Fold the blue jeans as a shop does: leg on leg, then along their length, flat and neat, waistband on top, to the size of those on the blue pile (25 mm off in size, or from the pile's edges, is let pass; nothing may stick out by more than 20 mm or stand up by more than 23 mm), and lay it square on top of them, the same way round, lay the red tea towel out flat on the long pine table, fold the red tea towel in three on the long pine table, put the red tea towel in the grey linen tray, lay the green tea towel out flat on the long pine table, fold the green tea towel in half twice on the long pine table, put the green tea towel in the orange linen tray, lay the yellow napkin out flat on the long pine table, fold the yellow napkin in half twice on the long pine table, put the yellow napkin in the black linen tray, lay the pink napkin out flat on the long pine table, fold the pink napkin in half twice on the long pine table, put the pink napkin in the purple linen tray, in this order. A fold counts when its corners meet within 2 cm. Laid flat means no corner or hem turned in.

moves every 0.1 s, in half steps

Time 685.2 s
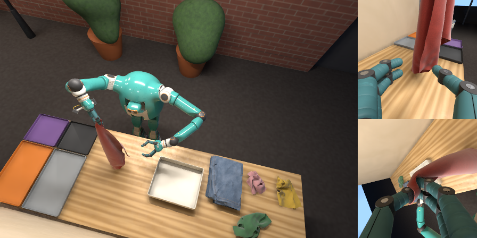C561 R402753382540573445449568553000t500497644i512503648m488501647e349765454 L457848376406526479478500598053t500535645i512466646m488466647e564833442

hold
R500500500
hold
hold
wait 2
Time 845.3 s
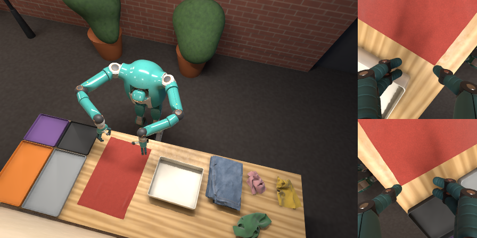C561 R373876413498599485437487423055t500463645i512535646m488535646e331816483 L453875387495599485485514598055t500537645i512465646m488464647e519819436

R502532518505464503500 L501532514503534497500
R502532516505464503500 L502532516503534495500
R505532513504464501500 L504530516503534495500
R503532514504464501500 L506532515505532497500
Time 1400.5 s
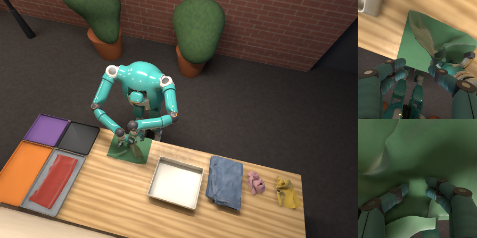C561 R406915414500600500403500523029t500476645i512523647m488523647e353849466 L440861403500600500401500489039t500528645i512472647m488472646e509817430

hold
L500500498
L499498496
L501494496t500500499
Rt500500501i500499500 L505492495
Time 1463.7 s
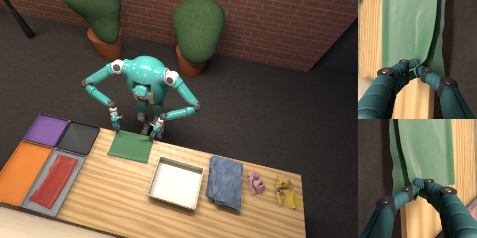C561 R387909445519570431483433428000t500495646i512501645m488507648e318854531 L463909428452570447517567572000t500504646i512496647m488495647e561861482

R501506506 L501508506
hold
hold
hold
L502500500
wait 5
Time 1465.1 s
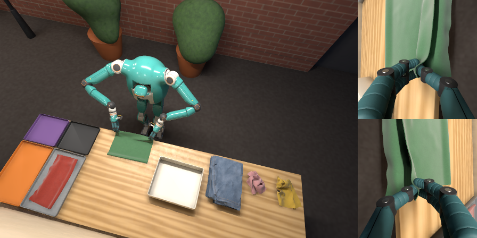C561 R386906441519569430483432428000t500495646i512501645m488507648e318853529 L462906424452569446517567572000t500504646i512496647m488495647e560860481

R490462451498500500500 L490462451498500500500
R486454444498500500500 L489456447496500501500
R486448444496500501500 L487452446496500501500
R487444446 L485448446496500501500
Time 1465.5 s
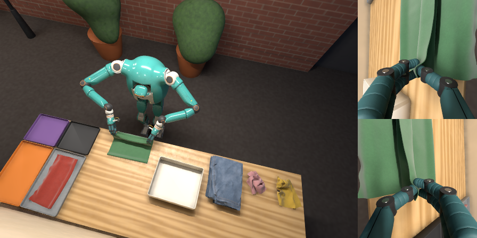C561 R383895429519568429484431430000t500495646i512501645m488507648e319847523 L459896412452568445517569570000t500504646i512496647m488495647e557855474

R488444450496500501500 L487446446496500501500
R488444450 L489444445496500501500
R486444450496500501500 L488444450496500501500
R488446451494500501500 L484446452494500501500
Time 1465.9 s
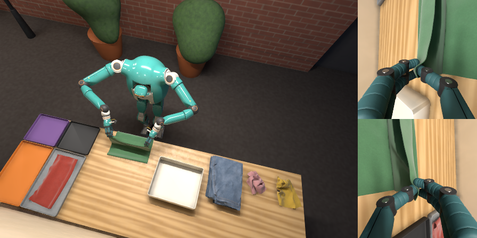C561 R380883418518566427484429432000t500495646i512501645m488507648e320839517 L456884401451566443516571568000t500504646i512496647m488495647e553848467

R489448453494500501500 L487448454494500501500
R488446451494500501500 L489446453494500501500
R489442453492500502500 L489442453492500502500
R491440455492500502500 L489440453492500502500
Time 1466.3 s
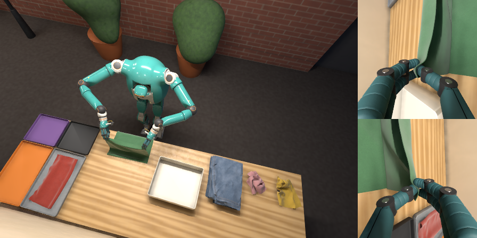C561 R378871408517562424485425435000t500495646i512501645m488507648e321834512 L454872390450562439515575565000t500504646i512496647m488495647e548843462

R490440453494500501500 L489438453494500501500
R490440451494500501500 L490438451494498501500
R488442451494500501500 L490440453494498501500
R486444452492500502500 L491442455492500502500
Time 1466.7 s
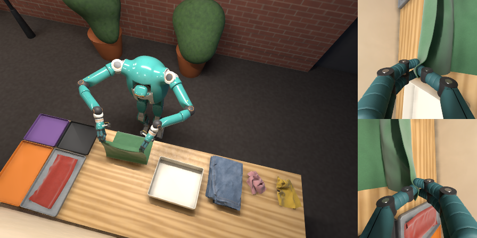C561 R376858397517559421486422439000t500495646i512501645m488507648e324828506 L451858380450559437514578561000t500504646i512496647m488495647e543837457

R484444452492502502500 L489442453492500502500e471482482
R484444450492502502500 L488444451492500502500e466482480
R486444450492500500500 L488444451492500502500e466478480
R488446450494500501500 L488448450494500499500e464478480
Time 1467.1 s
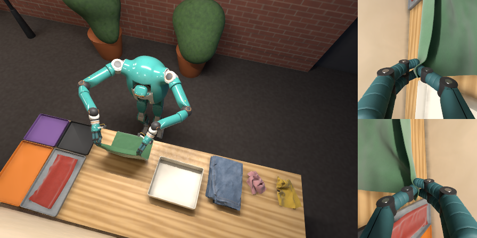C561 R372846386516555418486419443000t500495646i512501645m488507648e328824501 L449846369449555434513581557000t500504646i512496647m488495647e536833453

R489444447494500501500 L487446448492500502500e458474481
R491448447492500502500 L485446446492500502500e454474482
R490456451492500502500 L486454450492500502500
R489472455494500501500 L487472456494500501500
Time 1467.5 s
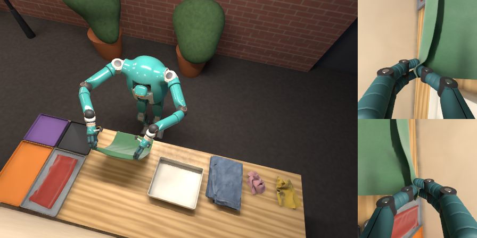C561 R370836375516552416487417446000t500495646i512501645m488507648e335819494 L446836358448551432513584553000t500504646i512496647m488495647e527828450

R489478466494500501500 L491478465
R495484479 L496484476496498501500
R498494490 L499492488
R500498498 L499498496
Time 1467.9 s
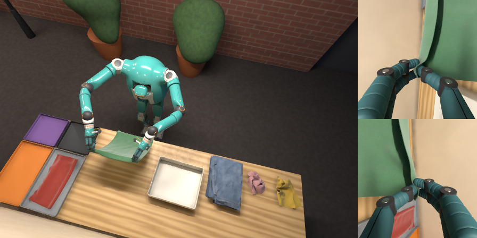C561 R369833371516550415488415448000t500495646i512501645m488507648e339818491 L445833353449550430512585552000t500504646i512496647m488495647e522826448

hold
hold
hold
hold
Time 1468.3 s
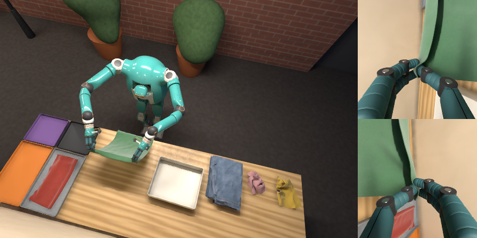C561 R369833371516550415488415448000t500495646i512501645m488507648e339818491 L445833353449550430512585552000t500504646i512496647m488495647e522826448

hold
hold
hold
hold
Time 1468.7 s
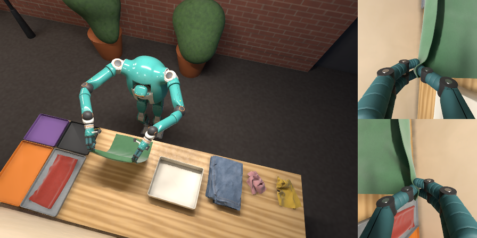C561 R369833371516550415488415448000t500495646i512501645m488507648e339818491 L445833353449550430512585552000t500504646i512496647m488495647e522826448

hold
hold
hold
hold
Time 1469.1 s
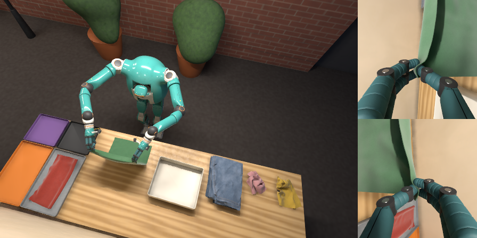C561 R369833371516550415488415448000t500495646i512501645m488507648e339818491 L445833353449550430512585552000t500504646i512496647m488495647e522826448

hold
hold
hold
hold
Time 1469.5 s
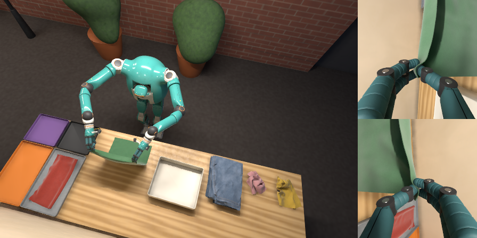C561 R369833371516550415488415448000t500495646i512501645m488507648e339818491 L445833353449550430512585552000t500504646i512496647m488495647e522826448

hold
hold
hold
hold
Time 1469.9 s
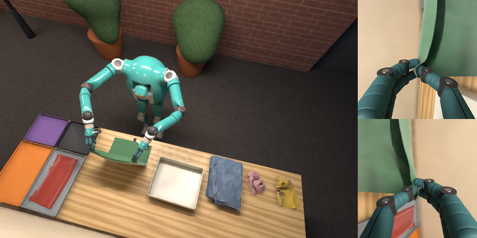C561 R369833371516550415488415448000t500495646i512501645m488507648e339818491 L445833353449550430512585552000t500504646i512496647m488495647e522826448

hold
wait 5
R500510500 L500510500
R500522500 L502522500502500500500
R500538502502500500500 L502538501504502499500
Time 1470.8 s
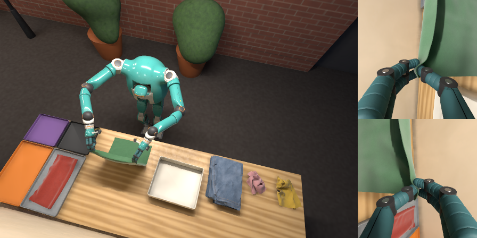C561 R369836371515550415488415448000t500495646i512501645m488507648e339819491 L445836353449550430512585552000t500504646i512496647m488495647e522827448

R503548503504500499500 L505550503504500499500
R505558505506500499500 L508562508504500499500
R504564509506500499500 L510566514506500499500
R505564519506500499500 L511566520506500499500
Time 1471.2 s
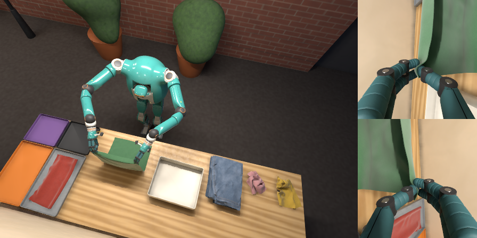C561 R370848372516553417487418445000t500495646i512501645m488507648e338824492 L446848355449553432513582555000t500504646i512496647m488495647e525832449

R507560527506500499500 L510560524506500499500
R511556536506500499500 L512554532506500499500
R515554544506500499500 L512552542506500499500
R516550550508500498500 L513552552506500499500
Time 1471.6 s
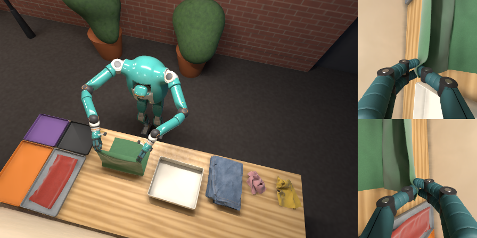C561 R372860380516556419486420441000t500495646i512501645m488507648e334830496 L449861362450557435514580559000t500504646i512496647m488495647e531838452

R517548553508500498500 L514552558508500498500
R517550553506500499500 L514552556508502498500e536530522
R513552552506500499500 L513552552506502499500
R513552552508500498500 L514550548508500498500
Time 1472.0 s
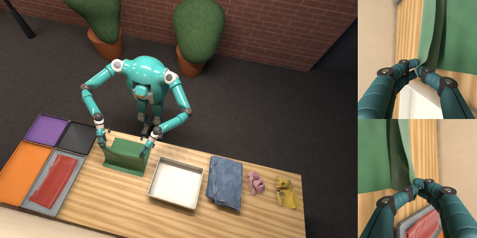C561 R376872392517560422485423438000t500495646i512501645m488507648e329835502 L452872375450560438515577562000t500504646i512496647m488495647e539844457

R513548552508500498500 L515546546508500498500
R514552550508500498500 L516550548508500498500
R514554550508500498500 L514554550508500498500
R512552550510498498500 L512552550508500498500
